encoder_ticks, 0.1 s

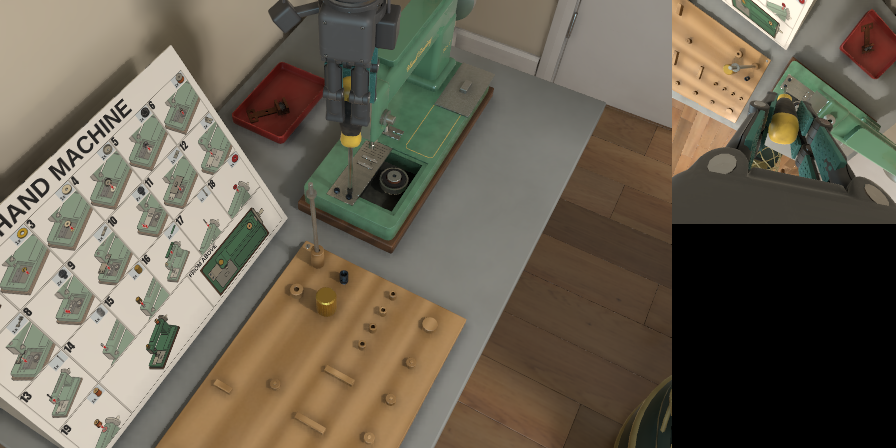R joints 121 9 56 66 130 80 40, 889 35 248, -1 0 -100, 7 -100 -1, 28. Torso joints 529. Base. Camera 727 605 840, 17 -54 -82, -96 -29 -1
3419,2153,2683,2801,3527,2956,2499,28,529,0,0,2048

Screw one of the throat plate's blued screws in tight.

3395,2169,2732,2802,3482,2980,2221,0,529,0,0,2048
